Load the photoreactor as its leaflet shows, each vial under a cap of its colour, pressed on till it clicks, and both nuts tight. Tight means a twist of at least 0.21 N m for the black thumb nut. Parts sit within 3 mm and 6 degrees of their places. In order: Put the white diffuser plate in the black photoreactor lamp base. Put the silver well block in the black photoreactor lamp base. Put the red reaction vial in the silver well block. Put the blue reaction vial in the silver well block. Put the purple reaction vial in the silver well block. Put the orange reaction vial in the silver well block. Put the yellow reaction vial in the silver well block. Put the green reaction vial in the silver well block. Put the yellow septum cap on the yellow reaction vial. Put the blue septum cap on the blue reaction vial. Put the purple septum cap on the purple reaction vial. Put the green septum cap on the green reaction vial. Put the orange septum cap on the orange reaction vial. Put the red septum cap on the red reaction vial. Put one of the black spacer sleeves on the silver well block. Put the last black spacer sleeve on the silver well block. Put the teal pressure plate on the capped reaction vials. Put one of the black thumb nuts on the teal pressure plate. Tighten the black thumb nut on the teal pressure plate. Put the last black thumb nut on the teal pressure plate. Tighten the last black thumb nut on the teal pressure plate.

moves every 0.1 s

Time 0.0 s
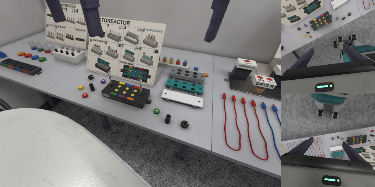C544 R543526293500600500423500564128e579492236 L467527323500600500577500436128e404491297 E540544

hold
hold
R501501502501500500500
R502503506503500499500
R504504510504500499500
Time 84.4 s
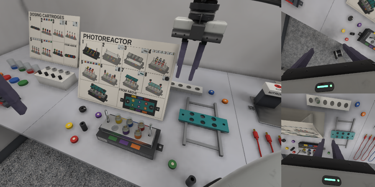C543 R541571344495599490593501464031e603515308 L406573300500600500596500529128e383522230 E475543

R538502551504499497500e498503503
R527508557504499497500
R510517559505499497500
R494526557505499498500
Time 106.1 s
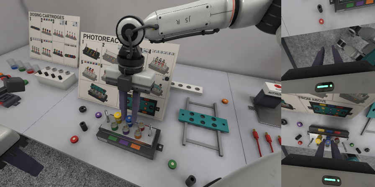C543 R492595315494598480594499467025e570515322 L435593277500600500594500466031e379532227 E475543

hold
R500505500500500500500
R500505500500500500515
R500505500500500500507
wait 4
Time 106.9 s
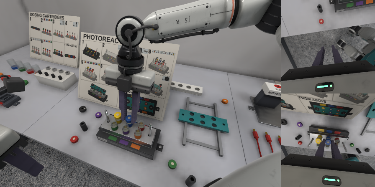C543 R492595315494598480594499467024e569515322 L435593277500600500594500466031e379532227 E475543

hold
R500501500
hold
hold
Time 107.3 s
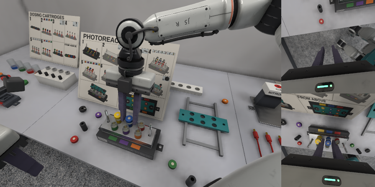C543 R492596315494598480594499467031e570515322 L435593277500600500594500466031e379532227 E475543

hold
R499488501
R495476505501499500500
R483473517504494499500 L500500500
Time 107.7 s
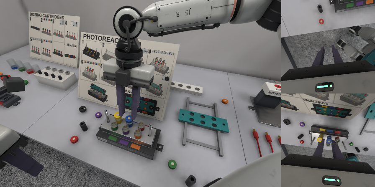C543 R490589317494598482595500468031e569513322 L435593277500600500594500466031e379532227 E475543

R469479529506488498500
R458495533509483498500
R453513530511481498500
R454529524510485499500
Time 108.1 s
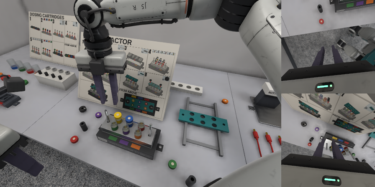C543 R472589329500600493600499492031e548513321 L435593277500600500594500466031e379532227 E475543

R458539519508490500500e454519497
R465544515505494501500e462523497
R472543513503496501500
R483534509
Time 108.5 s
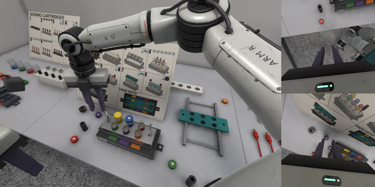C543 R458607335501600499600499501031e530523320 L435593277500600500594500466031e379532227 E475543

R491524504
R497513501
hold
hold
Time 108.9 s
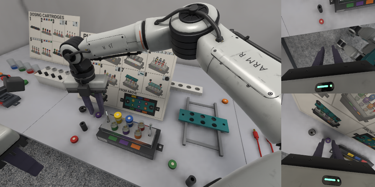C543 R456611336500600499600500501031e528527320 L435593277500600500594500466031e379532227 E475543

hold
hold
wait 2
R500510500501500500509
R499519500
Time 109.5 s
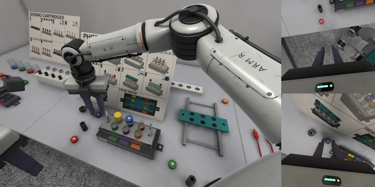C543 R457614336500600500600500501031e528527320 L435593277500600500594500466031e379532227 E475543

R499515500
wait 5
R500500500500500500460
hold
hold
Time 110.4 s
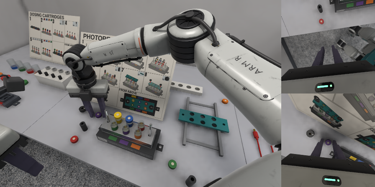C543 R456616336500600500600500501040e527529320 L435593277500600500594500466031e379532227 E475543

hold
hold
hold
hold
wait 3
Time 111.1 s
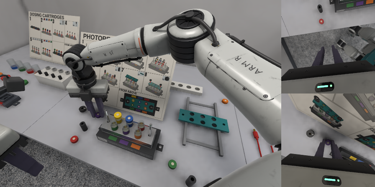C543 R456616336500600500600500501025e527529320 L435593277500600500594500466031e379532227 E475543

R501484499
R504466497500501500500
R510450493
R518445487499502500500
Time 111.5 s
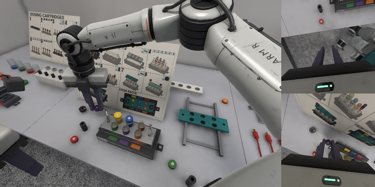C543 R459600334499600501600501500025e531522320 L435593277500600500594500466031e379532227 E475543

R527445482499504499500
R535451475499507499500
R541464468499513499500e543467494
R546480463499518499500
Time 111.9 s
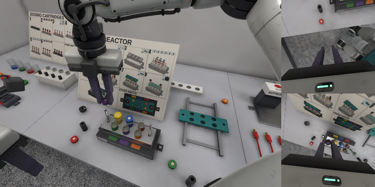C543 R475582322499600501599501485025e548507319 L435593277501600500594500466031e379532227 E475543

R544501461499518499500
R538518463499516499500
R526523473499510499500
R514520485
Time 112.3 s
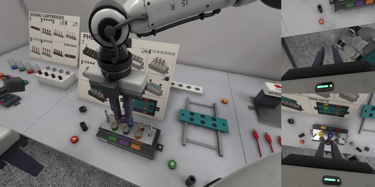C543 R489588309500600501594501466025e561503317 L435593277500600500594500466031e379532227 E475543

R506512494
R502505498499500500500
hold
R500500500
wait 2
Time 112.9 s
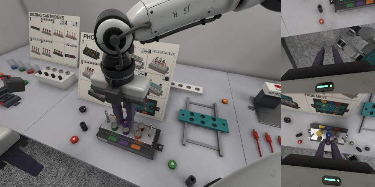C543 R490590308500600500594500466025e562504318 L435593277500600500594500466031e379532227 E475543

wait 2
R499504500
R498509500
R499511500
R499509500
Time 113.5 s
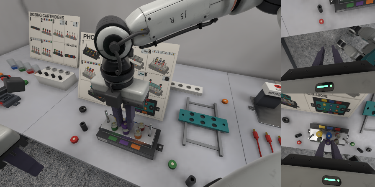C543 R490594308500600500594500466025e561505318 L435593277500600500594500466031e379532227 E475543

R499508499
R500507500
R500506500
R500506500500500500500
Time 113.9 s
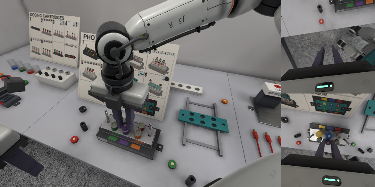C543 R489595308500600500594500466025e560506319 L435593277500600501594500466031e379532227 E475543

hold
hold
R501506500500500500514
R501506500500500500507
hold
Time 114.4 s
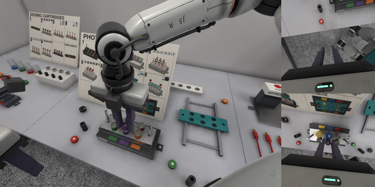C543 R490596308500600501594500466035e560506319 L435593277500600500594500466031e379532227 E475543

hold
hold
hold
hold
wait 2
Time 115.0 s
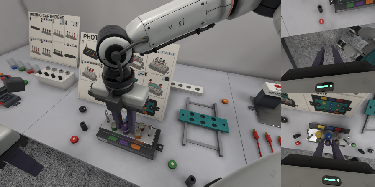C543 R490596308500600501594500466032e560506319 L435593277500600500594500466031e379532227 E475543

R500487502
R503474505
R512465515
R522462527
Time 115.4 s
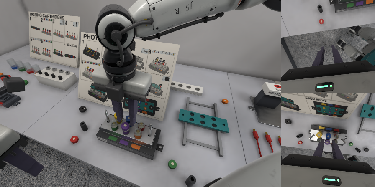C543 R492587311500600501594500466032e565504317 L435593277500600500594500466031e379532227 E475543

R530469539e534499493
R535481545e533505495
R535496546499500499500e529512499
R532508543e522515501
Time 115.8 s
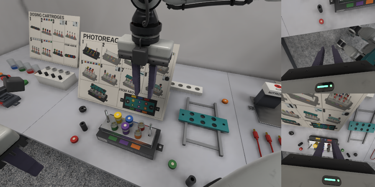C543 R506578330499600500594500466032e580506316 L435593277500600500594500466031e379532227 E475543

R523515531
R513514517
R504508507501500500500
R501503502
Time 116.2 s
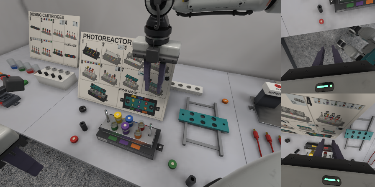C543 R512583339500600499594500466032e584510316 L435593277500600500594500466031e379532227 E475543

hold
hold
B500500499
B498500492
B494500478
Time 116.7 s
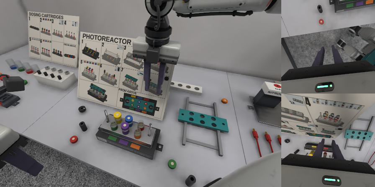C543 R512583339500600500594500466032e584510316 L435593277500600500594500466031e379532227 E475543

R501500499 B489500462
R502500499 L501499500 B486501449
B483501439
L500500501 B482501433
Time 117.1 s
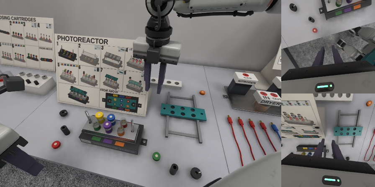C543 R513583339500600500594500466032e584510316 L435593277500600500594500466031e379532227 E475543

R501500500 B481501430
B482501432
B483501438
B486501447
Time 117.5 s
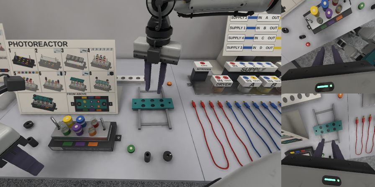C543 R513583339500600500594500466032e584510316 L435593277500600500594500466031e379532227 E475543

R499500500 B489501459
B493500474
R498500500
L499500499
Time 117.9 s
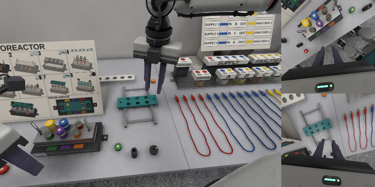C543 R512583339499600500594500466032e584510316 L435593277500600500594500466031e379532227 E475543

hold
hold
L501500500
hold
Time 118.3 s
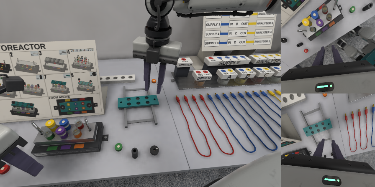C543 R512583339500600500594500466032e584510316 L435593277500600500594500466031e379532227 E475543

hold
hold
L511491505500495500509
L524483511500490500500
L538487519500482500500
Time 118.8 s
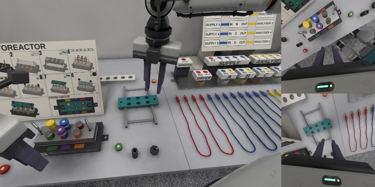C543 R512583339500600500594500466032e584510316 L440589279500600501596500473031e382529232 E475543

L548498524500476500500
L552510526500472500500e537492547
L552518525500471500500e539496543
L550524525500474499500e539503538
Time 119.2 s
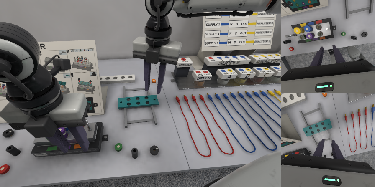C543 R512583339500600500594500466032e584510316 L461592290499600500599501513040e397526252 E475543

L548529524501477499500
L542533521501481499500
L534534517501486499500
L521529512501492499500
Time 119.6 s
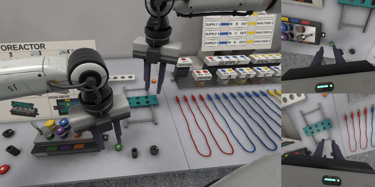C543 R512583339500600500594500466032e584510316 L480605299500600499591501541040e413531266 E475543

L511521507
L504511503
hold
hold
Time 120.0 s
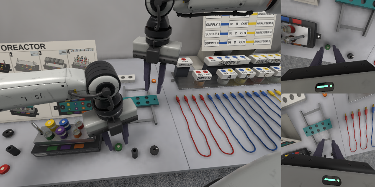C543 R512583339500600500594500466032e584510316 L483611301500600500590500543040e416534267 E475543

L500500499500500500500
hold
L500500500
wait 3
L499510500
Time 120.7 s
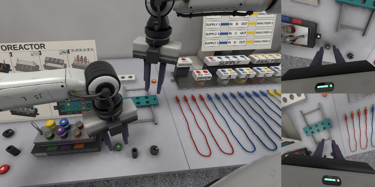C543 R512583339500600500594500466032e584510316 L483611301500600500590500543040e416534267 E475543

L498519500
L499515500
hold
hold
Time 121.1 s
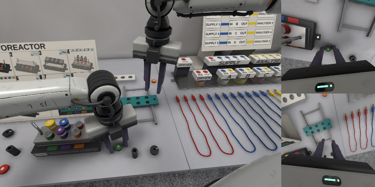C543 R512583339500600500594500466032e584510316 L482616301500600500590500543040e416537268 E475543

hold
L500500500500500500460
hold
hold
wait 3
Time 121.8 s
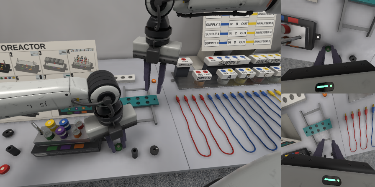C543 R512583339500600500594500466032e584510316 L482616301500600500590500543024e416537268 E475543

hold
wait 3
R501493516500500500509 L495485499
R503488534501499500500 L488469497500501500500
R504492550503499499500 L475458494500503500500
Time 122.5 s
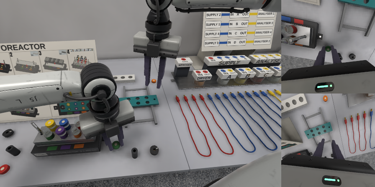C543 R513580346500600500594500467032e582510317 L480610301500600501590499543024e413534266 E475543

R505502560505498498500 L463455492500505500500
R506517562507497497500 L454456492499507500500
R506529561510496497500 L449460493499509501500
R507536558510496497500 L444469498499513501500
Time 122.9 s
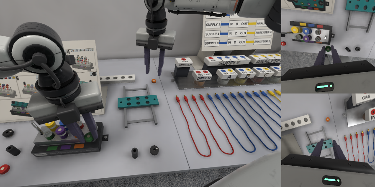C543 R515586372503600509596500471041e574515322 L461591297501600501594499533024e399526254 E475543

R508539555508496498500e481520510 L440479504499515501500
R508542549507497499500 L439493511499514501500
R508543542506498499500 L444504515500511501500e483507481
R506536528 L460512512500507501500e489505487
